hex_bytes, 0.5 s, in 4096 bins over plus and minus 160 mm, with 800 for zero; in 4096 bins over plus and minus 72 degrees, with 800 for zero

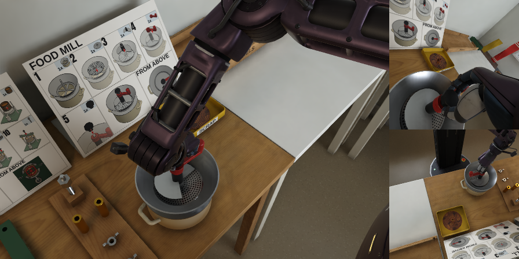R -39 598 379, 0 100 1, 37 -1 93, 28, tips 13 18 104, 21 59 106, 5 58 105, -8 36 47, -18 35 43. Base. Camera 804, 0 79 61, 100 0 0

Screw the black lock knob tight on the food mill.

8077FD8028008008006DE7BB61086981895A82C7FE92082E8008008007FD80080E800800800
